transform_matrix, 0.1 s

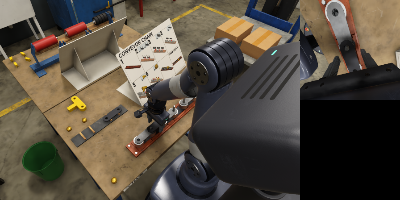R 334 -42 62, 1 0 -100, 100 -1 1, 60. Base. Camera -18 335 858, 46 -45 -77, -70 -71 0
matrix: 0.008 1.000 0.015 0.334 1.000 -0.008 0.002 -0.042 0.002 0.015 -1.000 0.062; gripper: 0.060
base: 0.000 0.000 0.000

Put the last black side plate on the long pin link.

matrix: 0.008 1.000 0.015 0.334 1.000 -0.008 0.002 -0.042 0.002 0.015 -1.000 0.067
